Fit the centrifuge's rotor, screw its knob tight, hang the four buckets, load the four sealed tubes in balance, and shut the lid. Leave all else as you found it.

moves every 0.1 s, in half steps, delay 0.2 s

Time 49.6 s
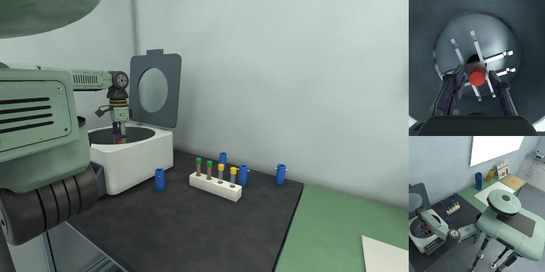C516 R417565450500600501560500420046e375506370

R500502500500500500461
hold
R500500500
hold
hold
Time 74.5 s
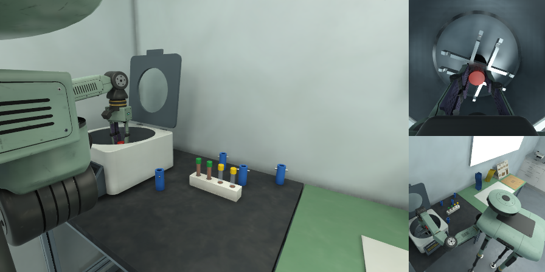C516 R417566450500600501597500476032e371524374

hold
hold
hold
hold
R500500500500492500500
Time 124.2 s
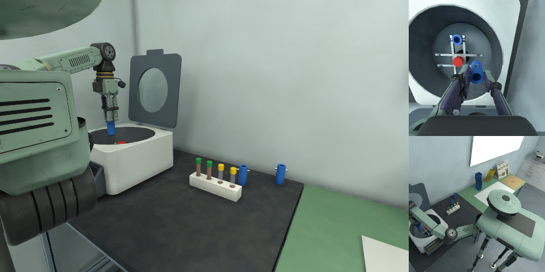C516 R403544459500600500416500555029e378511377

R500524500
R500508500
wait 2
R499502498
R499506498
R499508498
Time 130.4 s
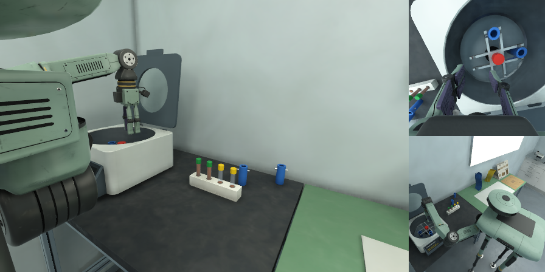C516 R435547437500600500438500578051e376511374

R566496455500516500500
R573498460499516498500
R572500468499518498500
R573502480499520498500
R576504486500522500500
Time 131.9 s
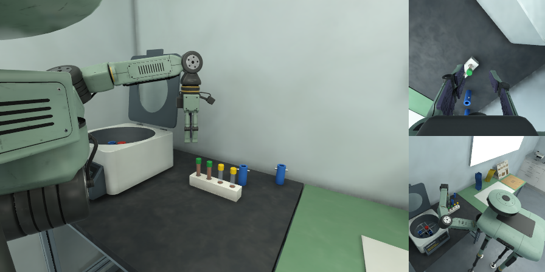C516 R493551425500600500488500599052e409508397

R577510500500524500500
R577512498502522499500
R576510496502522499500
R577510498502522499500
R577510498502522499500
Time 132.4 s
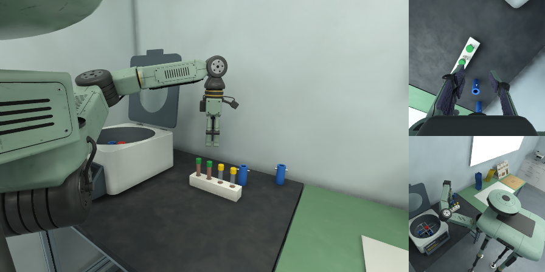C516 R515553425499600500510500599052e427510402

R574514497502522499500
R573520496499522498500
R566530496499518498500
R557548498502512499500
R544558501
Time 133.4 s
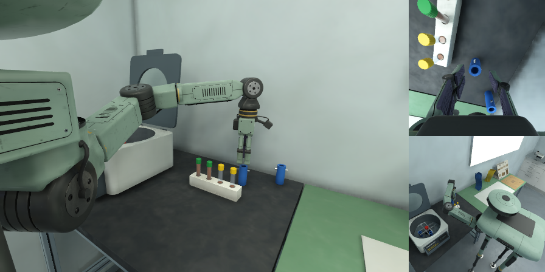C516 R539569424500600500529500596052e451519406

hold
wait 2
R496514498500498500493
R495528497
R495536497498498501500
R496534495
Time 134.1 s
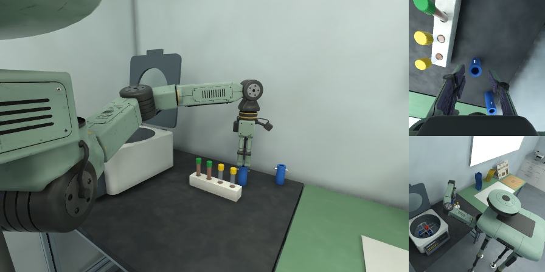C516 R538573424500600500528500596045e450520406

R499522496500498500500
hold
hold
hold
hold
hold
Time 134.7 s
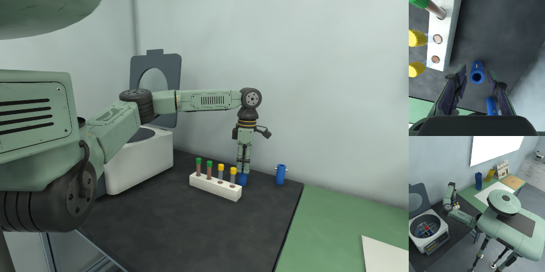C516 R538577423500600500527500596045e450522407

R498500501500500500460
R497500502500500500460
R497500502500500500460
R500500500500500500460
hold
R500500500
hold
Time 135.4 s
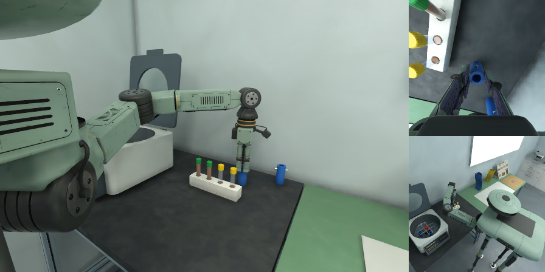C516 R538577423500600500527500596030e449522407

hold
hold
R500482500
R497462500
R496440498
R493432498500496500500
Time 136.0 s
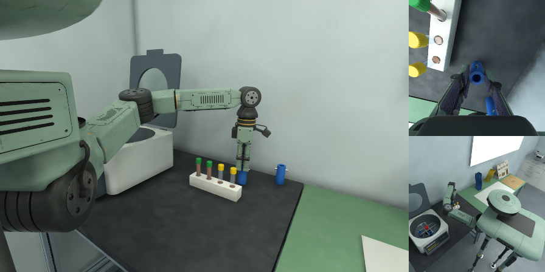C516 R537572423500600500527500596030e449521406

R490430497500486500500
R488434494500474500500
R485436494500468500500
R483436495500468500500
R476442496498468501500
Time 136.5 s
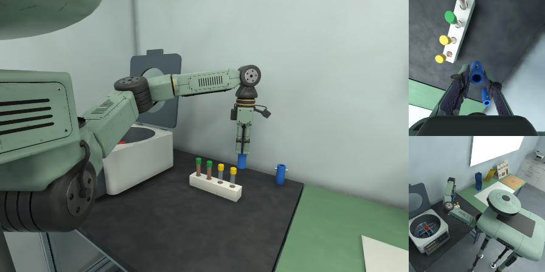C516 R535556422500600500511500599030e448512403

R470446498500468500500
R457454501500470500500
R447458504500474500500
R437464507498476501500
R427468507498476501500
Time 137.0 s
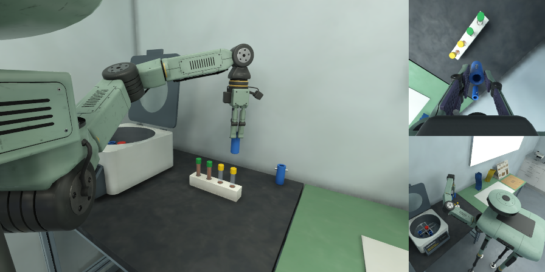C516 R526543422500600500484500599030e440504401

R424474504500476500500
R423474502500476500500
R423474502498476501500
R423476505498476501500
R421480507498476501500
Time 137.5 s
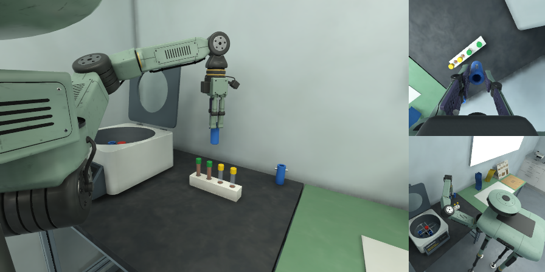C516 R504535423500600500461500592030e423499396

R419482508500478500500
R420486505500478500500
R416490503498478501500
R416496503498478501500
R415498506498478501500
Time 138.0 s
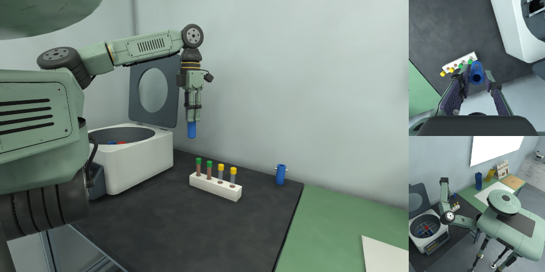C516 R483531424501600500443500582030e406497389

R417496507500478500500
R420492505500478500500
R419494508500478503500
R420496512498480501500
R424498520498482501500
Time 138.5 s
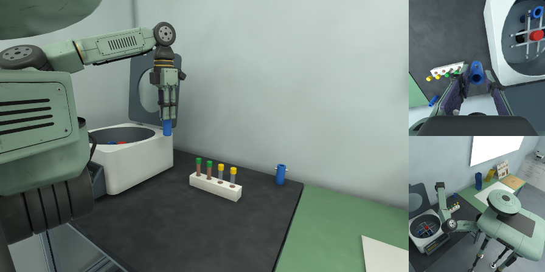C516 R461530426500600500428500569030e391498380

R426498526500484500500
R430500530501488502500
R429502533501490502500
R432508536500488500500
R441516534500490500500
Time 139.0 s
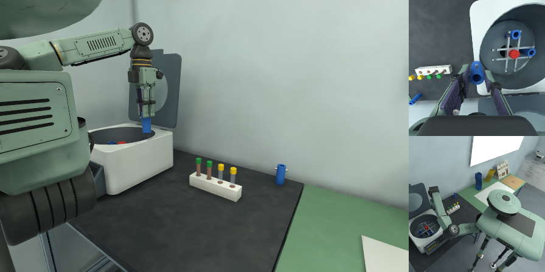C516 R442530434500600500420500560030e383501374

R451530529501492502500
R463546521
R478564515
R489574509500500500500
R494564502
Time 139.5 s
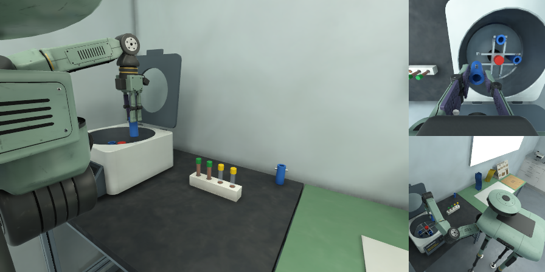C516 R432542440500600500417500556030e378506373

R493546501
R494522499
hold
hold
hold
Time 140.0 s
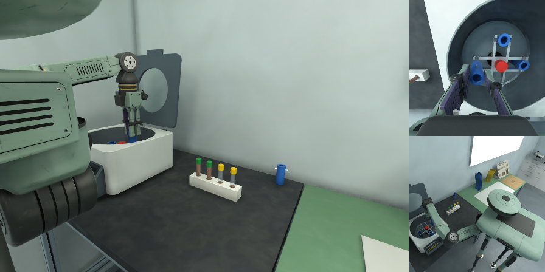C516 R431550440500600500417500556030e375512373

R498504501500502500500
R497508500500504500500
R497512500
R497510500
R500510500
R500510500
hold
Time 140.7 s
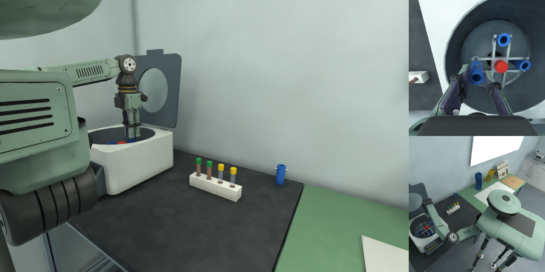C516 R430552440500600500418500557030e374513373

hold
hold
R502508499
R502516496
R502522499
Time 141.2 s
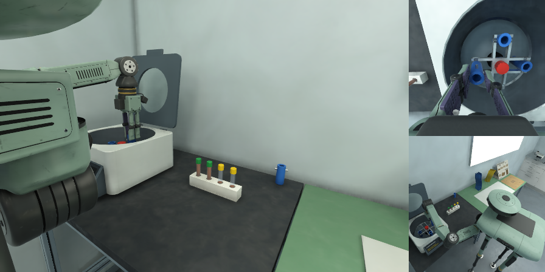C516 R431554440500600500418500557030e374514373

R500522500
R500522500500502500500
R502522499
R502522499
R500522500e495518504
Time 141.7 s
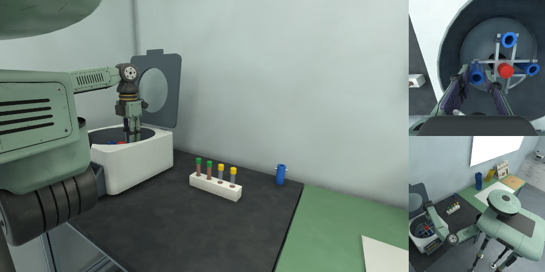C516 R431560439500600500419500558030e372516373

R498522501
R500520500
R499512498
hold
hold
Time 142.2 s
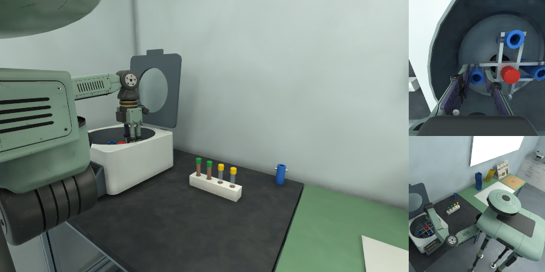C516 R431565439500600500419500558030e371520373

hold
R500504500
R500508500
R500510500
R500508500
R500508500
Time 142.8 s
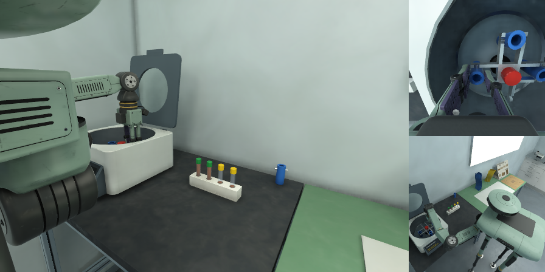C516 R431567439500600500419500558030e371520373

R500510500
hold
hold
hold
hold
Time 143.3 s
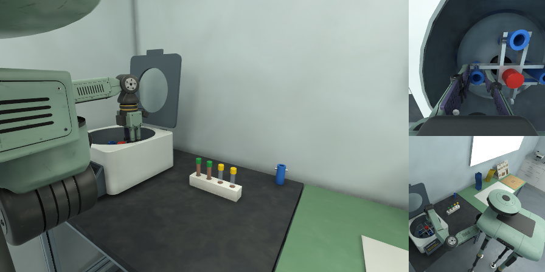C516 R431568439500600500419500558030e371521373

hold
R500502500500500500515
hold
hold
hold
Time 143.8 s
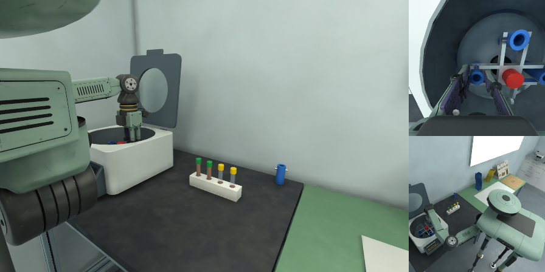C516 R431568439500600500419500558036e371521373

hold
hold
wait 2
R500484503
R500464503
R503442500
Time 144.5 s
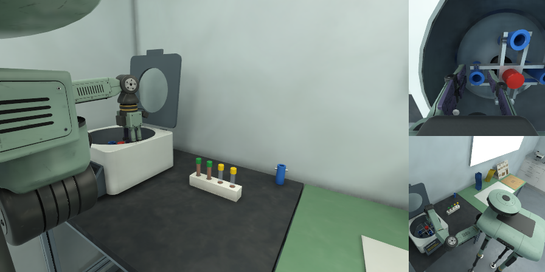C516 R431567440500600500419500558045e371521373

R505430496
R513430494
R521440491500504500507
R536458484500514500500
R548472477498524501500
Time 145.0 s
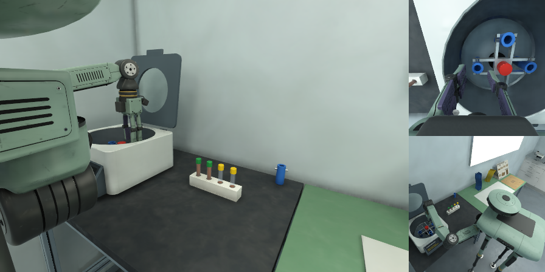C516 R433552439500600500419500558045e374513374

R562482472498528501500
R571488467500530500500
R572494466500530500500
R571496467500530500500
R570498473499530498500
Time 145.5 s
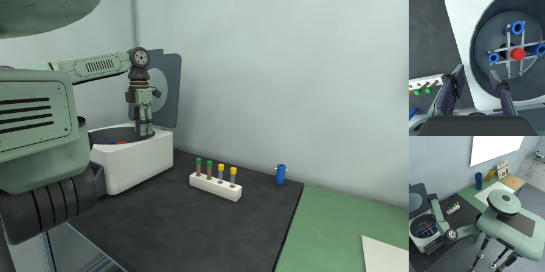C516 R447546432500600500434500575052e380510378

R571498477499530498500
R574500484499526498500
R575502492500520500500
R580504495500518500500
R584504497500516500500
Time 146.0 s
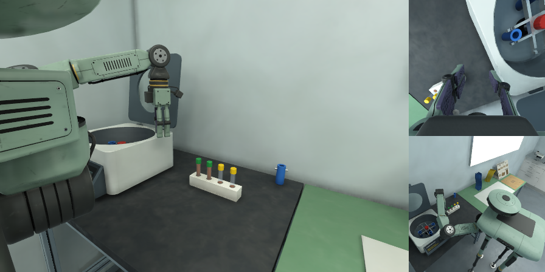C516 R466546426500600500454500589052e390509387

R586508499502516499500
R584510500502518499500
R581510499499518498500
R580508501499518498500
R582506501502518499500
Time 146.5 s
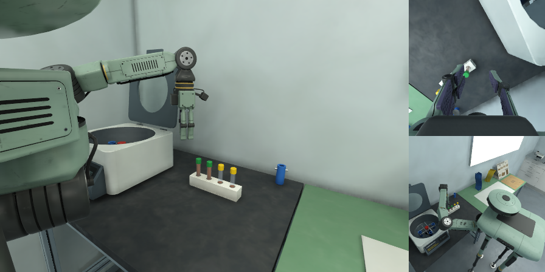C516 R488548426499600500469500595052e407508396

R581506502502518499500
R581506502502518499500
R578508502502516499500
R580508501502516499500
R577510500500518500500
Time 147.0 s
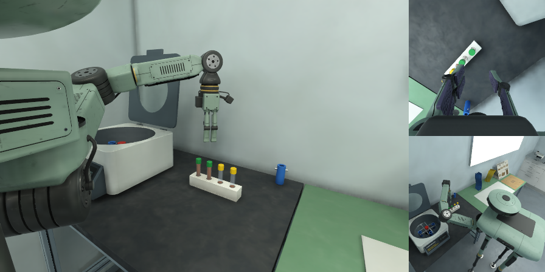C516 R509550426500600500485500599052e427509402

R580510501500518500500
R577510500502518499500
R580508498500518497500
R583508498502518499500
R581508499502516499500
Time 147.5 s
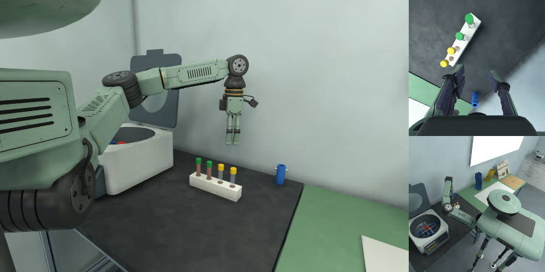C516 R530552426499600500501500600052e447511404

R580506501502516499500
R580506501502518499500
R580508498502518499500
R581510499502518499500
R580510501502518499500
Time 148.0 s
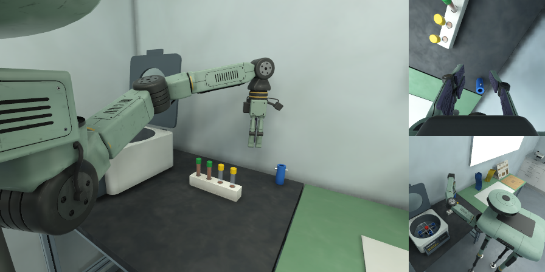C516 R551554426500600499516501599052e469514400

R572516501502516499500
R561524500502514499500
R551540500
R543552499502504499500
R528554500
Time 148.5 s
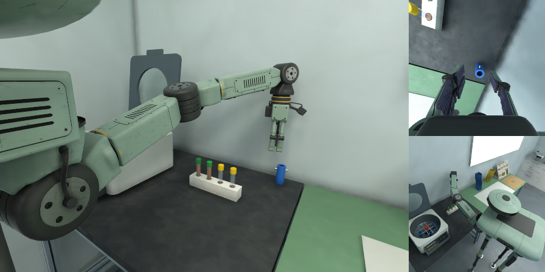C516 R570560426500600499531501595052e490518390

R520542502
R508522501
hold
hold
hold
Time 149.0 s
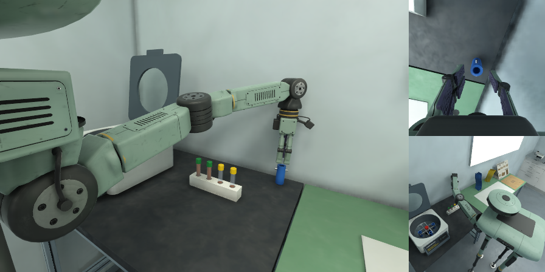C516 R575569426500600500531500595052e494523389

R501514502500500500493
R501530502
R500540503500502500500
R500536503
R500522500
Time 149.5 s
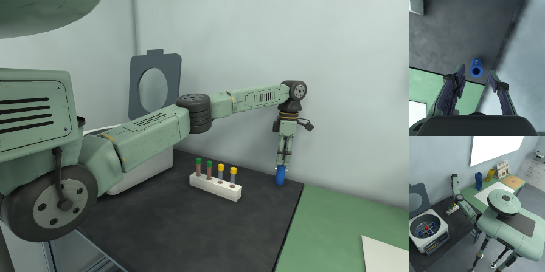C516 R575572426500600500531500595045e493525390

R500508500
hold
hold
hold
R499500498500500500460
R498500497500500500460
